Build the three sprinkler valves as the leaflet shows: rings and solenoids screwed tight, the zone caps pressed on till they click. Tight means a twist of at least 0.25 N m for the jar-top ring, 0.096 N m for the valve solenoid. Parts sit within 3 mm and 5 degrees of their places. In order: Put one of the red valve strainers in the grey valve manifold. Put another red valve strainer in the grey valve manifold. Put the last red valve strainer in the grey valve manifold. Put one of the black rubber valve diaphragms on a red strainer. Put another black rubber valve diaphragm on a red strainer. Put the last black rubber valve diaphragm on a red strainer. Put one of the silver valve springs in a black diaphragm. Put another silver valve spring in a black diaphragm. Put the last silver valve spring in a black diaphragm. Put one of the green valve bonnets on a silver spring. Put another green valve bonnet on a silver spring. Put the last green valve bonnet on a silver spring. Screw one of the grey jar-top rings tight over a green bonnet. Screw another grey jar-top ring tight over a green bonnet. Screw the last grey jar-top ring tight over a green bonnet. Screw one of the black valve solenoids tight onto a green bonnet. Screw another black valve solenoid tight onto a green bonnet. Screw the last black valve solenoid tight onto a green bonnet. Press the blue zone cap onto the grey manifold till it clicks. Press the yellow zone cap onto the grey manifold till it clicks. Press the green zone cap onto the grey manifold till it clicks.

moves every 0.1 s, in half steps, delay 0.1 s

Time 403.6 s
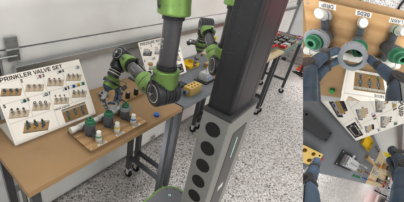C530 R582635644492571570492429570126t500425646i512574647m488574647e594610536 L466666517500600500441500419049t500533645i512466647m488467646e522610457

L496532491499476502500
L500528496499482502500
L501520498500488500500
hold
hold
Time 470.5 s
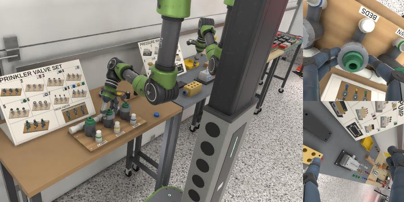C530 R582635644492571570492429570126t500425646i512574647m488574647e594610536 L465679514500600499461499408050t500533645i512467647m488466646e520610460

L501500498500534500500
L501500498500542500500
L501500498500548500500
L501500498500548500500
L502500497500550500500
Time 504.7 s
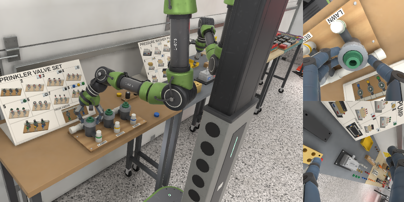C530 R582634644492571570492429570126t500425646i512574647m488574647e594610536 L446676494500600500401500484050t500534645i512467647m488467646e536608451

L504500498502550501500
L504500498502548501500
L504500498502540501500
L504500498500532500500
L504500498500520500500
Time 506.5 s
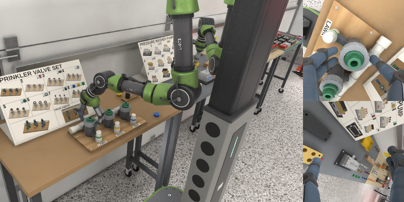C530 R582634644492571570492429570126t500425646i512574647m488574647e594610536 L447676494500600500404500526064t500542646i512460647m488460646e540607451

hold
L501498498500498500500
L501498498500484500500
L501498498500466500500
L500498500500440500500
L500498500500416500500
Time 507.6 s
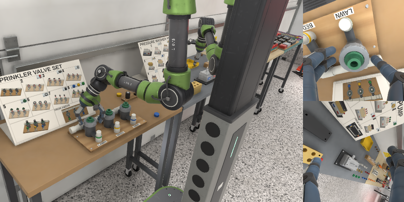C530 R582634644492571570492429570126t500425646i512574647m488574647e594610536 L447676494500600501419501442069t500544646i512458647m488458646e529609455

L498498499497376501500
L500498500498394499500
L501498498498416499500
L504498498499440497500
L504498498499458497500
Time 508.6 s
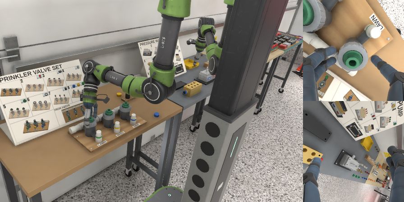C530 R582634644492571570492429570126t500425646i512574647m488574647e594610536 L446676494500600499496499400069t500544646i512458647m488458646e517610463

hold
Lt500492500i500508500m500508500
Lt500488500i500512500m500512500
Lt500488500i500512500m500512500
Lt500488500i500512500m500512500
Lt500498500i500502500m500502500
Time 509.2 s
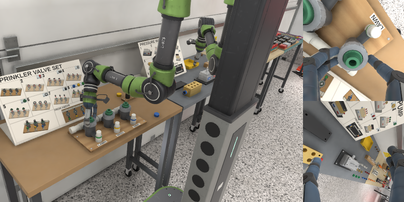C530 R582634644492571570492429570126t500425646i512574647m488574647e594610536 L446676494500600500496500400052t500534646i512466647m488465647e517610463

Lt500493498i500505499m500505499
Lt500487497i500509498m500509498
Lt500486496i500510497m500511497
L501498498500504500500t500486496i500512497m500512497
L503498499500512500500t500486497
L503498499500524500500
L503498499500534500500m500512498
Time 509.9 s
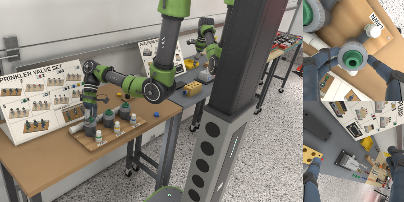C530 R582634644492571570492429570126t500425646i512574647m488574647e594610536 L446676494500600500493500400050t500533645i512467647m488466646e518610463

L503498499500542500500
L503498499500546500500
L503498499500548500500
L503498499500550500500
L503498499500550500500
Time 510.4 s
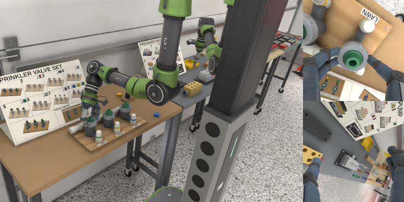C530 R582634644492571570492429570126t500425646i512574647m488574647e594610536 L446677494500600500460500408050t500533645i512467646m488466646e522610459

L503498499502550501500
L503498499502550501500
L503498499500550500500
L503498499500548500500
L503498499500548500500
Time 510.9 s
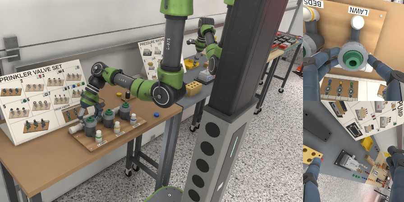C530 R582634644492571570492429570126t500425646i512574647m488574647e594610536 L446677494500600500434500425050t500533645i512467646m488466646e526609456

L503498499502548501500
L504500498502550501500
L504500498502550501500
L504498498500550500500
L503498499500548500500
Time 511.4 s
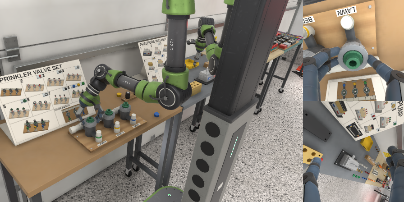C530 R582634644492571570492429570126t500425646i512574647m488574647e594610536 L446677494500600500412500452050t500533645i512467646m488466646e531609453

L501500498500548500500
L504500498500550500500
L504500498502550501500
L504500498502550501500
L504500498500548500500
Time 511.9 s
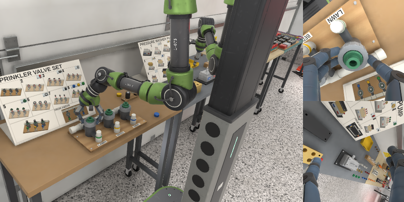C530 R582634644492571570492429570126t500425646i512574647m488574647e594610536 L446677494500600500401500484050t500533645i512467646m488466646e535608451

L504500498500548500500
L504500498500548500500
L504500498500546500500
L504500498500538500500
L504498498501526498500
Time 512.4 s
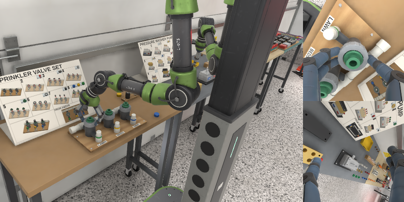C530 R582634644492571570492429570126t500425646i512574647m488574647e594610536 L446677494500600500402500520049t500533645i512468646m488467646e539607451

L504498498501516498500
hold
hold
hold
hold
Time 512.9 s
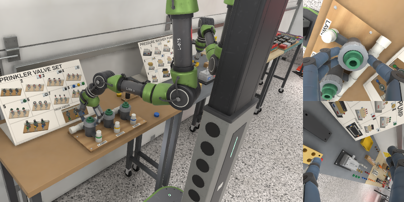C530 R582634644492571570492429570126t500425646i512574647m488574647e594610536 L446677494500600500404500527049t500534645i512468646m488467646e539607452

Lt500489498i500508499m500508499
Lt500496500i500503500m500503500
Lt500501500i500499500m500499500
Lt500502500i500498500m500498500
Lt500503500i500497500m500497500
Lt500503500i500495500m500496500
L501500498t500508500i500492500m500493500
hold
Lt500504500
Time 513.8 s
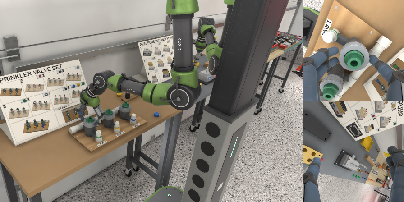C530 R582634644492571570492429570126t500425646i512574647m488574647e594610536 L447677494500600500404500527061t500540646i512462647m488462647e540607452

hold
L501500498502496501500
L501500498502484501500
L501500498500466500500
L501498498500440500500
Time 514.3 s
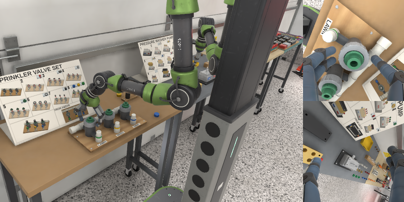C530 R582634644492571570492429570126t500425646i512574647m488574647e594610536 L447677494500600500402500519069t500544646i512458647m488458647e539607451

L501498498500414500500
L500498500499392502500
L498498499499378502500
L497498501499370502500
L498498499499368502500
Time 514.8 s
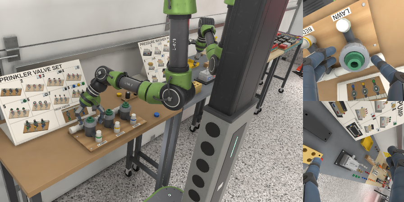C530 R582634644492571570492429570126t500425646i512574647m488574647e594610536 L447677494501600501409501458069t500544646i512458647m488458647e534608452

L498498499497370501500
L498498499497376501500
L500498500498396499500
L501498498498416499500
L504498498499440497500
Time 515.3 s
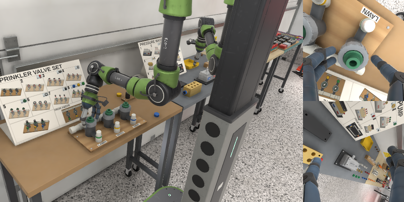C530 R582634644492571570492429571126t500425646i512574647m488574647e594610536 L446677494499600500472500404069t500544646i512458647m488458647e522610460

L504498498499458497500
hold
hold
L501500498500496500500
hold
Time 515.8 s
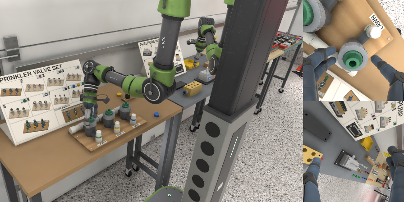C530 R582634644492571570492429570126t500425646i512574647m488574647e594610536 L447677494500600500496500400069t500544646i512458647m488458647e518610463

hold
hold
Lt500492500i500508500m500508500
Lt500488500i500512500m500512500
Lt500488500i500512500m500512500
Lt500488500i500512500m500512500
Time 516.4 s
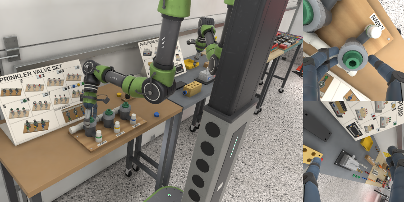C530 R582634644492571570492429570126t500425646i512574647m488574647e594610536 L446677494500600500496500400053t500536646i512465647m488465647e518610463

Lt500497499i500502499m500502499
Lt500492498i500505499m500505499
Lt500487496i500509497m500509497
Lt500486497i500511498m500511498
L501498498500504500500t500486497i500512498m500512498
L501498498500512500500
L501498498500522500500
L501498498500534500500
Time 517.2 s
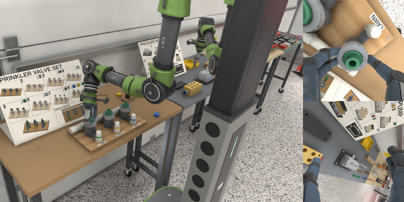C530 R582634644492571570492429570126t500425646i512574647m488574647e594610536 L446677494500600500494500400050t500533645i512466647m488467647e518610463

L501498498500542500500
L503498499500546500500
L503498499500548500500
L503498499500548500500
L503498499500550500500
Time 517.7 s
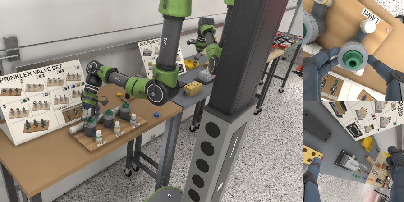C530 R582634644492571570492429570126t500425646i512574647m488574647e594610536 L446677494500600500467500406050t500534645i512467647m488467647e521610460

L503498499500550500500
L503498499502550501500
L503498499502548501500
L503498499500548500500
L503498499499548502500
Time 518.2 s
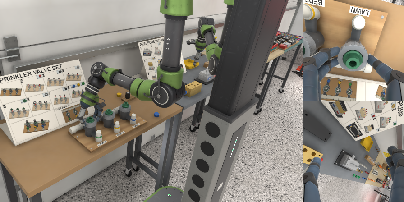C530 R582634644492571570492429570126t500425646i512574647m488574647e594610536 L446677494500600500437500423050t500534645i512467647m488467647e526609456

L503500499499550502500
L504500498502550501500
L504500498502548501500
L504498498502548501500
L504498498500548500500
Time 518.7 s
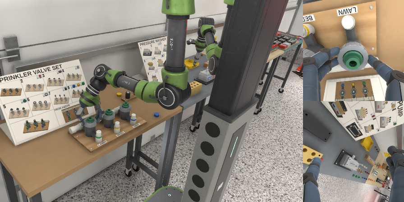C530 R582634644492571570492429570126t500425646i512574647m488574647e594610536 L446677494500600500414500449050t500534645i512467647m488467647e531609453

L504498498500548500500
L504500498500550500500
L504500498500550500500
L504500498500550500500
L504500498500548500500
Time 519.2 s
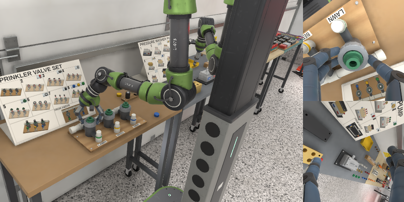C530 R582634644492571570492429570126t500425646i512574647m488574647e594610536 L446677494500600500402500481050t500534645i512467647m488467647e535608451

L504500498500548500500
L504500498502548501500
L504498498502544501500
L504498498502538501500
L504500498500526500500
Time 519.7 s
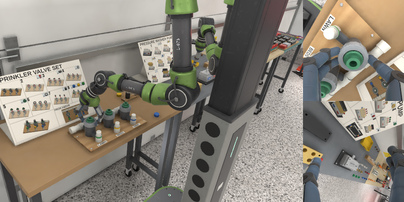C530 R582634644492571570492429570126t500425646i512574647m488574647e594610536 L446677494500600500401500515050t500534645i512467647m488468647e539607451

hold
L504498498501506498500
hold
hold
hold
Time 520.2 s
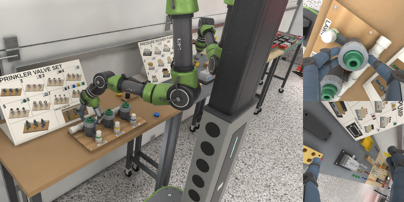C530 R582634644492571570492429570126t500425646i512574647m488574647e594610536 L446677494500600500403500526050t500534645i512467647m488468647e540607451

L504500498500500500500t500489498i500508499m500507499
Lt500496500i500503500m500503500
Lt500501500i500499500m500499500
Lt500502500i500498500m500498500
L502500497t500503500i500496500m500496500
Lt500503500i500495500m500495500
Lt500507500i500492500m500492500
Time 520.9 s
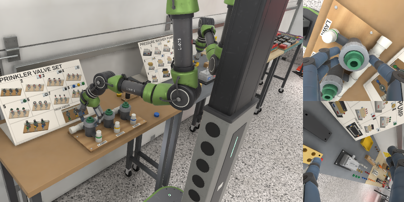C530 R582634644492571570492429570126t500425646i512574647m488574647e594610536 L447677494500600500404500526057t500538646i512464647m488465647e540607451

hold
Lt500503500
hold
L501498498500498500500
L501498498500484500500
L501498498500466500500
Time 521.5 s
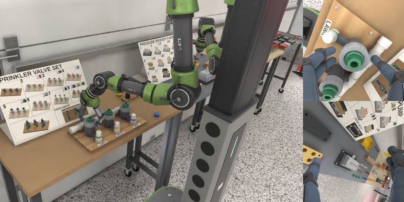C530 R582634644492571570492429570126t500425646i512574647m488574647e594610536 L447677494500600500403500526069t500544646i512458647m488458647e540607451

L502500501500440500500
L502500501500416500500
L500498500500394500500
L498498499499378502500
L497498498499370502500
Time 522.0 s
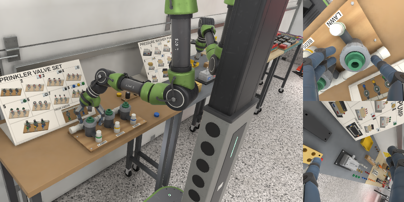C530 R582634644492571570492429570126t500425646i512574647m488574647e594610536 L447677494501600500401501483069t500543646i512458647m488458647e536608451

L497498498498368503500
L498498499499370502500
L500498500497376501500
L500498500498394499500
L501498498498416499500
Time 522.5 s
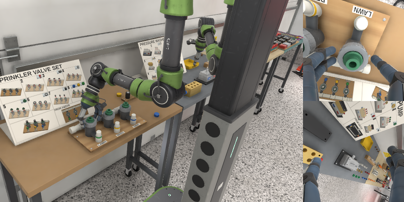C530 R582634644492571570492429570126t500425646i512574647m488574647e594610536 L446677494499600501452500412069t500543646i512458647m488458647e524610458

L502498497499440497500
L502500497499458497500
L501500498
hold
L503498499500496500500
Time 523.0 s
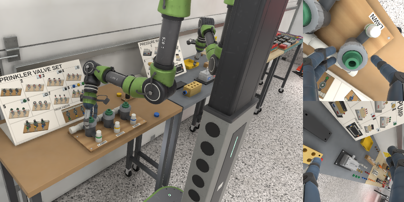C530 R582634644492571570492429570126t500425646i512574647m488574647e594610536 L446677494500600500494500400069t500543646i512458647m488458647e518610463

hold
hold
L501500498
Lt500492500i500508500m500508500
Lt500488500i500512500m500512500
Lt500488500i500512500m500512500
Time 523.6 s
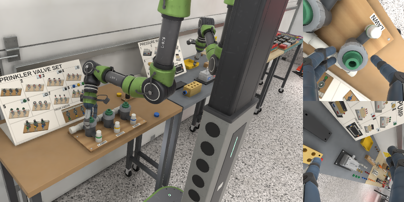C530 R582634644492571570492429570126t500425646i512574647m488574647e594610536 L446677494500600499496499400066t500542646i512459647m488459647e517610463

Lt500488500i500512500m500512500
Lt500497499i500502499m500503499
Lt500492498i500505498m500506498
Lt500487496i500509497m500510497
Lt500486497i500511498m500512498
L501498498500504500500t500486497
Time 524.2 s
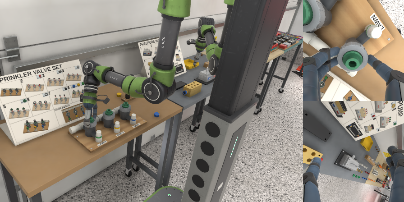C530 R582634644492571570492429570126t500425646i512574647m488574647e594610536 L446677494500600499496499400050t500533645i512467646m488466647e517610463

L501498498500512500500i500511498
L501498498500522500500
L501498498500534500500
L500498500500542500500
L502498501500546500500
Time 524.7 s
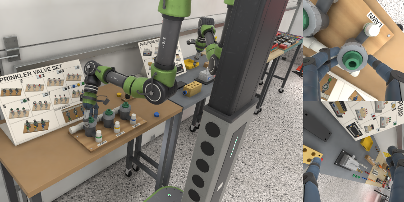C530 R582634644492571570492429570126t500425646i512574647m488574647e594610536 L446677494500600500483500401050t500533645i512467646m488466647e519610462

L502498501500548500500
L503498499502550501500
L503498499502550501500
R503500499 L503498499500550500500
L503498499500548500500
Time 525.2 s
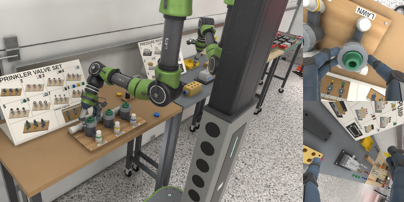C530 R582634644492571570492429570126t500425646i512574647m488574647e594610536 L446677494500600500451500413049t500533645i512467647m488466647e523610459

L503498499500548500500
L503498499502548501500
L503498499502548501500
L503498499500550500500
L503498499500550500500
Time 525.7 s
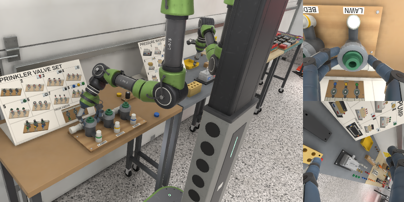C530 R582634644492571570492429570126t500425646i512574647m488574647e594610536 L446677494500600500422500437049t500533645i512467647m488466647e529609454

L503498499500550500500
L503498499502548501500
L504498500502548501500
L504498500502548501500
L504498500502548501500
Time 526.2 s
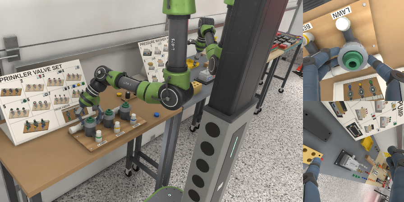C530 R582634644492571570492429570126t500425646i512574647m488574647e594610536 L446677494500600500407500464049t500533645i512467647m488466647e532608452

L503498499500548500500
L503498499500548500500
L504498498500550500500
L504500498502550501500
L505500499502550501500
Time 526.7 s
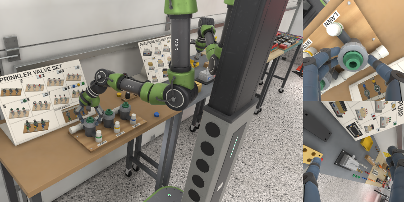C530 R582634644492571570492429570126t500425646i512574647m488574647e594610536 L446677494500600500400500498049t500534645i512468646m488467647e537607451

L504500498500544500500
L504498498500536500500
L504498498501526498500
hold
hold
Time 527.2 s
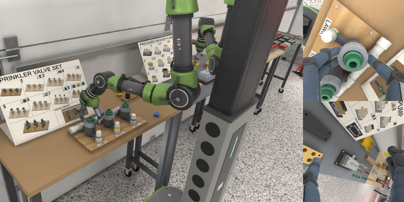C530 R582634644492571570492429570126t500425646i512574647m488574647e594610536 L446677494500600500403500525049t500534645i512468646m488467647e539607451

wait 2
L504498498500500500500
Lt500489498i500507499m500508498
Lt500496500i500502500m500503500
Lt500501500i500499500m500499500
Lt500502500i500498500m500498500
L504500498t500503500i500497500m500497500
Lt500503500i500495500m500495500
